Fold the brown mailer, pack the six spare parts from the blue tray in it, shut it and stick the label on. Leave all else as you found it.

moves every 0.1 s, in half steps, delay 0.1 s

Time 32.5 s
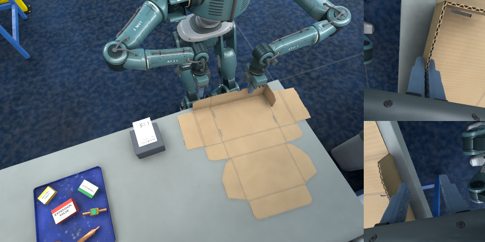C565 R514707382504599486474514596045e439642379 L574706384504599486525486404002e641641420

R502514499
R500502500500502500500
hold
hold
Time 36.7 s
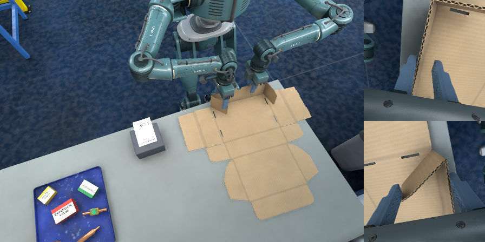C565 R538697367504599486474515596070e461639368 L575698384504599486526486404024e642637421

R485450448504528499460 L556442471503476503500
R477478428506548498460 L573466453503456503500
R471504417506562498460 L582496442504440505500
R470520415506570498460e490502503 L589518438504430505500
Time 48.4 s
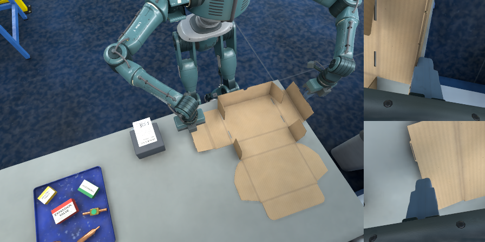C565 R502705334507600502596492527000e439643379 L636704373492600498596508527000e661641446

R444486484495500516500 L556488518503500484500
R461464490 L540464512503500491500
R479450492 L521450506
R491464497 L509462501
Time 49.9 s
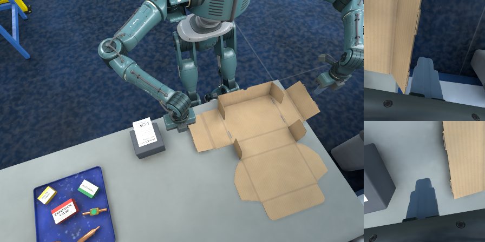C565 R493697331500600500596500527000e436639380 L645697375500600500596500527000e662638449

R567490512496500499540e531498478 L481492466
R599486514493498498540e546500468 L475488456497500499500
R614484516491500497540e560502464 L474488454496500499500
R624482521491500497540e577502458 L470486447
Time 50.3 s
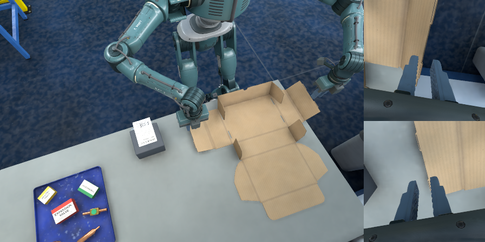C565 R508695334501600496596500528024e442639376 L641695369501600499596500527024e660638444

R626480520491500497540 L468484439496498499500e469490449
R626484520491498497540 L465484436495498497500
R626482520491498497540 L464482434493500498500
R626482520491500497540 L463484436493500498500
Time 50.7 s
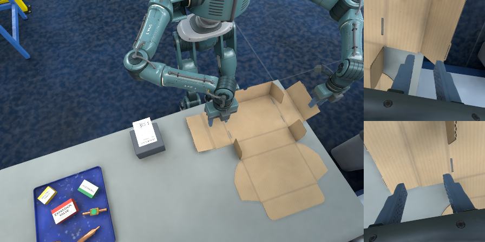C565 R538690338503599489596500528064e465639367 L633691354502600495596500528029e651636430

R626482520491500497500 L464484434
R626492520491498497500 L464486434495500497500
R617508519490498495500 L465488436493500498500
R587552516492500496500e573518506 L465490438493500498500
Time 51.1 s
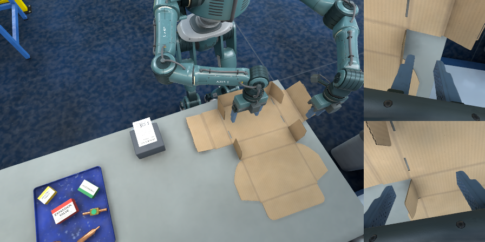C565 R564689342505598482596500529095e487640365 L625688341503600491596500528029e641635419

R554594510 L466494442493498498500
R522616503 L473506454
R504614501 L484520471
R497594499 L493530485
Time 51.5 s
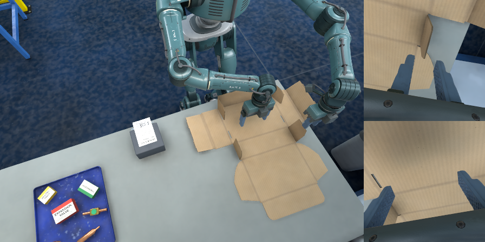C565 R571707343505598481596500528095e495646366 L620688332504599488596500529029e632634413

R498568501 L496532493
R498536501 L499522496
hold
R498516501500500500500
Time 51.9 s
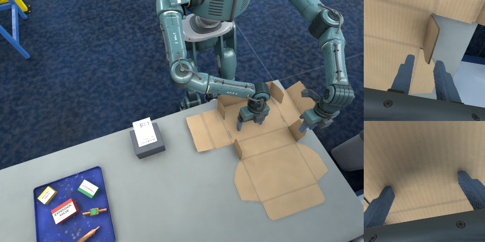C565 R571717343506598480596500528095e495653368 L619693330504599488596500529029e628637411

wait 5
L501502497
hold
L501502497
hold
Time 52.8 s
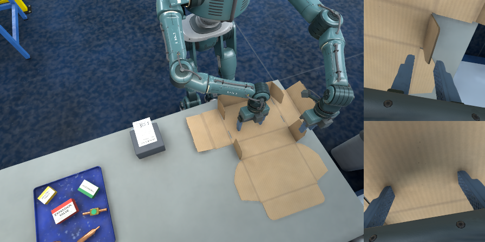C565 R571717343506598479596500528095e495653368 L619694330504599488596500529029e628637411

hold
R498518501 L501524497498500501494
R498520501 L503548497
L504554499500500500494e494520502
L501542497e494510500
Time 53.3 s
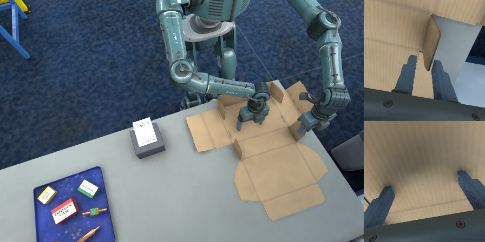C565 R571717343506598479596500528095e495653368 L619700330503599487596500529023e628640411

L501524497
hold
L501502497
L501502497499500498494
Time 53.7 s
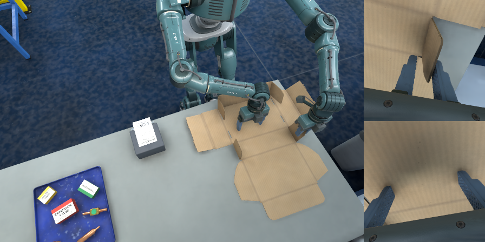C565 R571717343506598479596500528095e495653368 L619704330504599487596500529023e627641411

hold
L501502497500500500494
hold
L500502500501500502496
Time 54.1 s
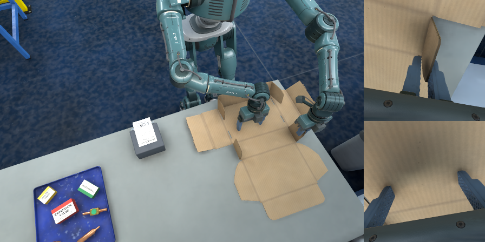C565 R571717343506598479596500528095e495653368 L620704330504599487596500529011e627641411

hold
L501502497500500500497
L501502497
hold
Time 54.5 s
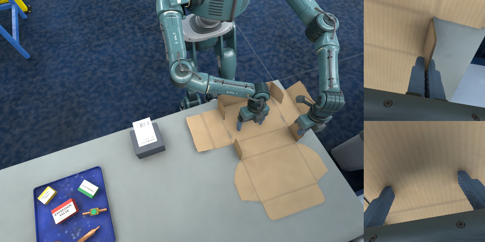C565 R571717343506598479596500528095e495653368 L619704330504599487596500529002e627641411

hold
hold
L503502497500500500504
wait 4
L499498504504500499500
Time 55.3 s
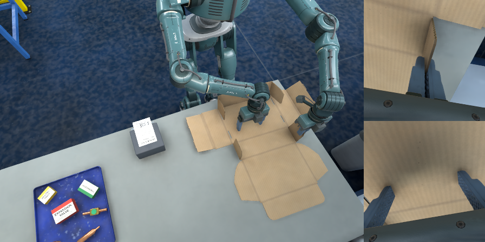C565 R571717343506598479596500528095e495653368 L619704330503599487596501529002e627641411

L497492511506500500500
L493484523
L490480533503502501500
L488480540497502499500
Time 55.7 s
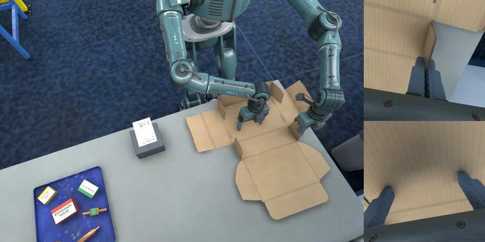C565 R571717344506598480596500530095e495653368 L619702334504599487596500529002e632641414

L486484540496502499500
L484488541496502499500
L481494544496502499500
L479500545496504499500
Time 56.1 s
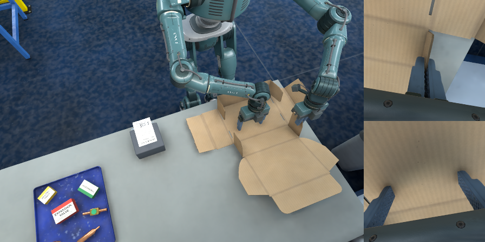C565 R572717344506598480595500530095e495653368 L617699342507598481595499530002e642640422

L481506544496504501500
L481516544496504501504
L481522544496504499500
L480532542497504499500
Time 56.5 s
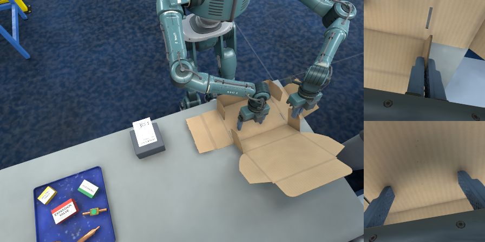C565 R572717344506598480595500530095e495653368 L614699350508596473595500530003e649641428

L481538540498502501500e515510520
L484546537498502501500
L488550533498504501500
L488556529497504499500
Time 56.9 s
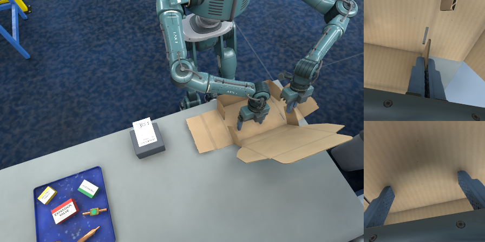C565 R572717344506598480595500530095e496653369 L612704357510594467596500530002e653643433

L490558522497502499500
L492552515497502499500
L495546510498502501500
L497536503
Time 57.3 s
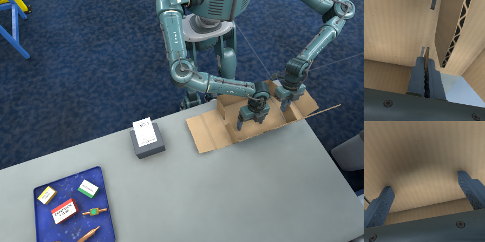C565 R572717344506598480596500530095e496653369 L611710360511592463596500530003e654646436

hold
hold
L499512496504502501504
hold
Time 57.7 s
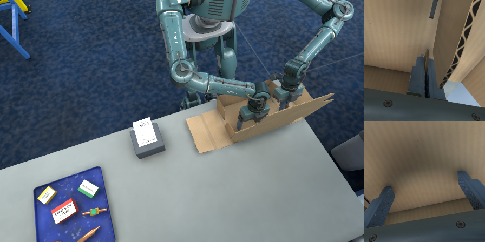C565 R572717344506598480596500529095e496653369 L610712361511592463596500529002e654647436

R494520496
L499514498
L498522507500498500500
L497528516499494498500
L495526516
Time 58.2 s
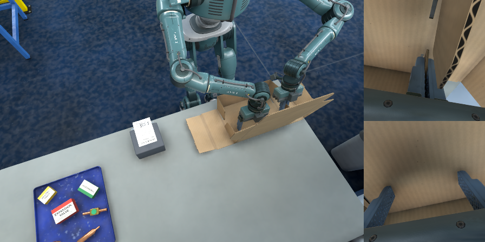C565 R572717344506598480596500529095e496653369 L610712361512592462595500530002e654648437

L496522514507498502500
hold
hold
hold
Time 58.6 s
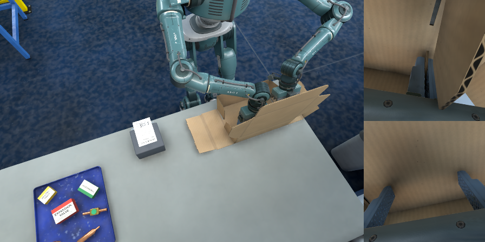C565 R572717344506598480596500529095e496653369 L610714362513591460595501532002e654649437

R485492505506482504494 L499514509
R476464516511462507500e475472487 L499514509507498502500
R473428526513448508494e469454483 L499514509516498503500
R471412533516440512500 L499514509525500507500
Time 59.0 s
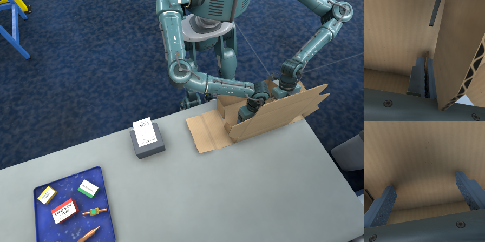C565 R569714345506599484591501541089e493651367 L610714362513591461595501532002e654649437

R466410532519436513494 L501514508530500509500
R461418527516436512500 L500514506531500511500
R457440518511434509494 L500514506531498511500
R456462508506432504500 L499514504531498511500
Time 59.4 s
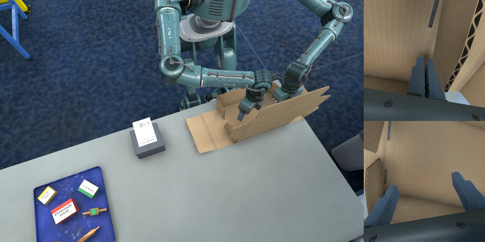C565 R561694353501600498560501580075e486640364 L610714363507597478595501532002e651647433

R454478502503432503494 L501514504530500509500
R451486499501434502500e454484500 L501514502528500510500e479498473
R451490497500434500494e450482501
R453492496500432500500 L499514503511500503500
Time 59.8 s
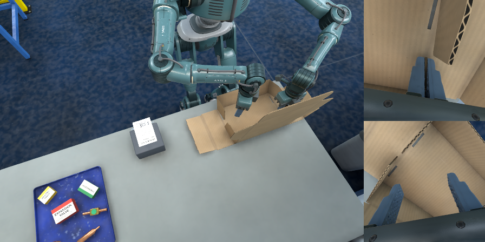C565 R551690353500600500515500599063e476637364 L610714364501600495595501532002e648646429

R457498497501434502493
R463504497501440502500
R472524497502462499500 L501512502
R482542495502484499500
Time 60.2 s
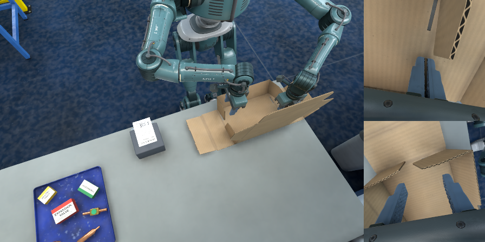C565 R543689353500600499474500597054e470636365 L609715364501600497595500532002e648646429

R496540487 L501512502
R507526475
R512520471
R512520471
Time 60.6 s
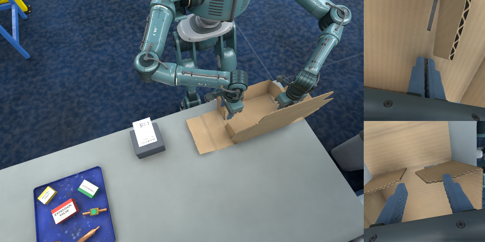C565 R541696350500600500467500594054e468639366 L609715364501600497595500532002e648646429

R510522472
R508522474
R505520484
R502518493
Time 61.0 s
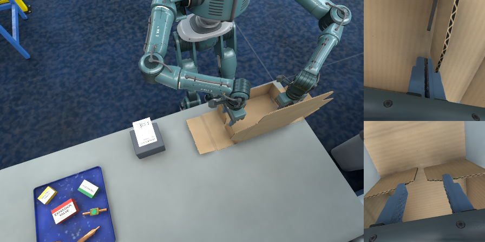C565 R544699344500600501467500594053e472641365 L609715364501600497595500532002e648646429

R501522496
R501524497
R499524498
hold
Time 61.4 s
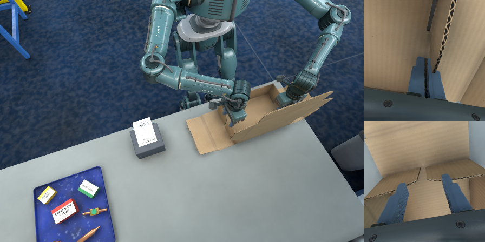C565 R544699344501600499467501594051e472641365 L610715364501600497595500532002e648647429

hold
L501502497500500500500
hold
hold
hold
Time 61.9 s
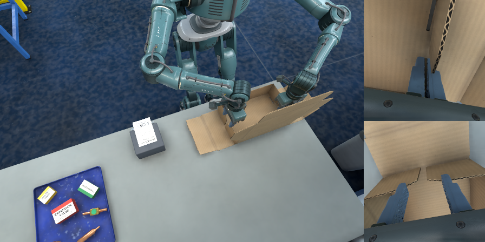C565 R544699344501600499467501594051e472641365 L610715364501600497595500532002e648647429

L501504497500500500517
hold
hold
hold
L499500498
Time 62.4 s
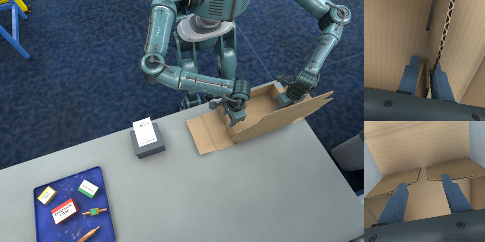C565 R544699344501600499467501594051e472641365 L610715364501600497595500532019e648647429

R499518498 L497498503493498498500
R497516499 L496494508486498494500
L495490510481498494500
L496488506484498495480
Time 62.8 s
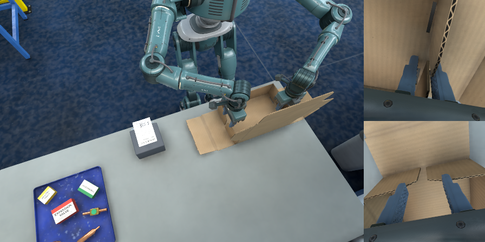C565 R544699344501600499467501594052e472641365 L609714365503599490594500533019e651646432

L498494501491500497500
hold
hold
hold
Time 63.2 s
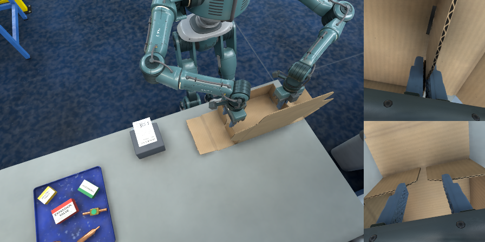C565 R544699344501600499467501594052e472641365 L609712366505598483594500533002e652646433

hold
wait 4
R495506497
R488482495
R480464492500512500460
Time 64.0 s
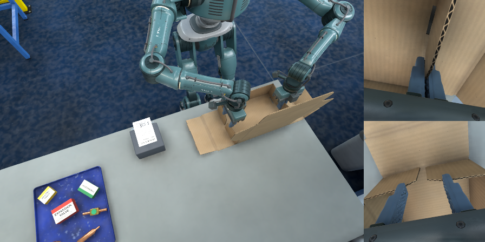C565 R543698344500600500467500594054e471640365 L609712365505598483594500533002e652646433

R471464488499536496460
R462480487498556494460
R453494484498564494460
R450496481496566493467
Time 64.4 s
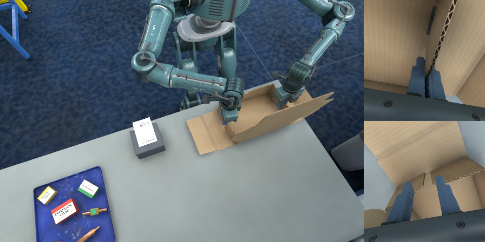C565 R535693341503600498501502600025e463639367 L609712365505598483594500533002e652646433

R447496479496568493500e443496518
R445496480498568492500e447496519
R445496478498568492500e450496520
R445498480498566492500e452498522
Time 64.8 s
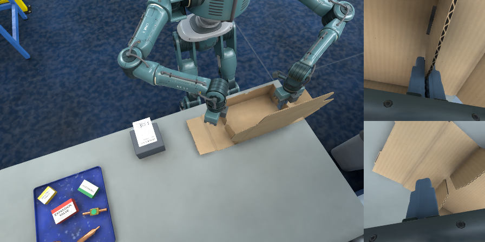C565 R524692337507599492549503587000e452639371 L609712365505598483594500533002e652646433

R445498478496566493500e453500524
R445500480496566493500e459498522
R448502481498568492500
R448512481502562493500
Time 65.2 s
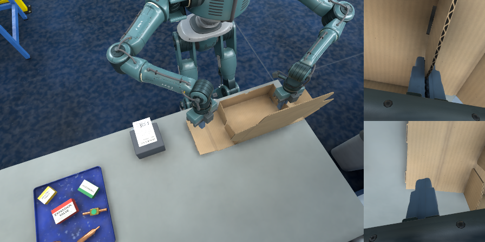C565 R512692332507599486584502554000e443638376 L609712365505598483594500533002e652646433

R443534481513544489500
R445562480521526487500
R459588484521510487500
R481598494516502491500
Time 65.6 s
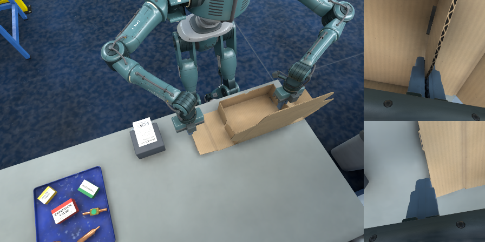C565 R502703329513599496594489533000e438642380 L609712365505598483594500533002e652646433

R496586499
R503560501
R503528501
hold
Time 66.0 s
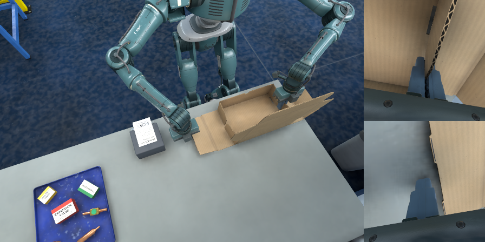C565 R501717329515599500593486533000e440647380 L609712365505598483594500533002e652646433

hold
hold
R507500502502500493500 L500504500
R516502503506500487500 L500506500
R518502505508500485500
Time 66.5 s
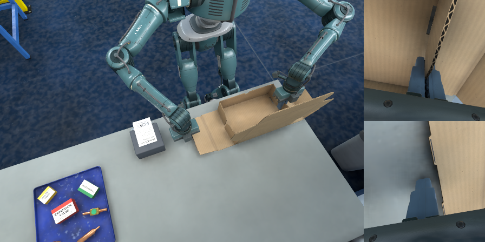C565 R502717329516599500593485533000e440648380 L609712365505598483594500533002e652646433

R520500504505500484500e500500500 L500508500
R516488505505500484500
R516476505506500481500
R521472508506500481500
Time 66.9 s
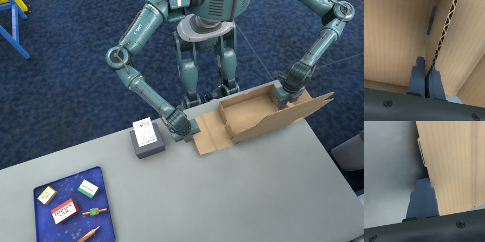C565 R505715330529596505590471532000e439648381 L609712365505598483594500533002e652646433

R526474508506500481500
R533476510506500479500
R540482512505502475512
R545488517505502471500
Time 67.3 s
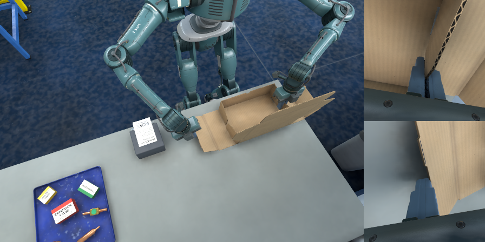C565 R510710331542590508585457530000e438648382 L609712365506598483594500533002e652646433

R542492518505504469500
R526496510503504478500
hold
L498506501
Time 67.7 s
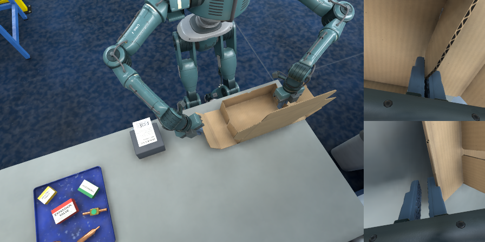C565 R517708334557581509577442527012e436650384 L609713365506598483594500534002e652646433

hold
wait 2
R511502503
R523502507500500500520 L498508501
R531498511500502487500
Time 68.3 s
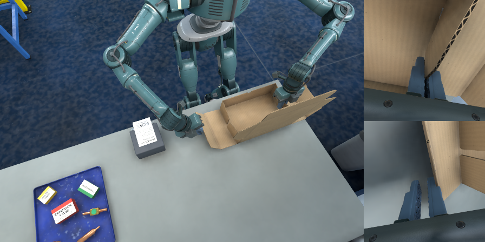C565 R518708334558581509577442527011e437651383 L609713365506598483594500534003e652646433

R533494512502504474540 L496508501
R535486512502506474534 L494506500
R542480512500506481540
R552476517499504490532e506498494
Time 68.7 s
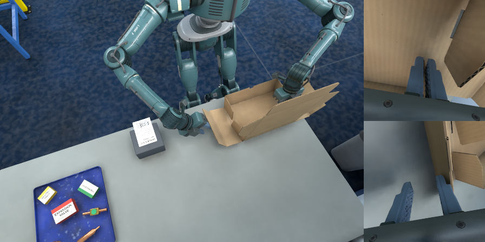C565 R524706336569572508569431524044e435653385 L609714366507598484594499534005e652646433

R559478521e515496487
R566478523e522498482
R571480523500500500503e529502478
R571482523497502503500
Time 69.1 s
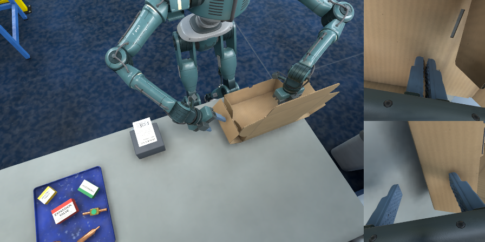C565 R536701341571570507567429524072e440653382 L609713366507598484594499534005e652646433

R567484520494504508500
R562488516488506514500
R556494509480508521500
R540504502474510531500
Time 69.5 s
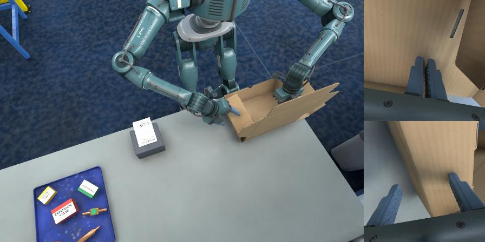C565 R550698345566575500572436526070e447651376 L609713366507598484594499534005e652646433

R524514496471510541494
R510522493469508548500
R503528491468506550493
R500542487469506552500e581486472
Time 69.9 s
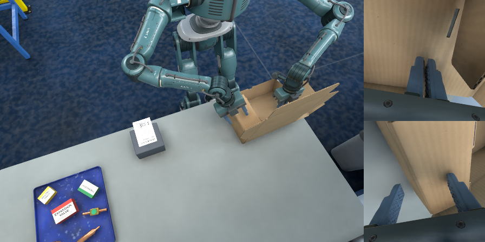C565 R555697345544588479588464532062e459646370 L609713366507598484594499534005e651646433

R494558483468506557496
R489574478468504559500
R502506493504500499500 L503506495502500499500
R502510493511500490500
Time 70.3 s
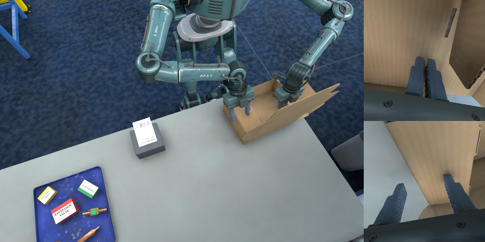C565 R556694344520589459593496536056e467643367 L610713366507598483594499534004e651646433

hold
hold
hold
hold
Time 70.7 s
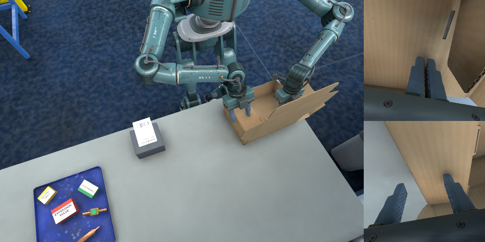C565 R556694343526589463593488535056e467643367 L611714365508598484594498535004e652646433

hold
hold
hold
R500516500513494489500e479506507
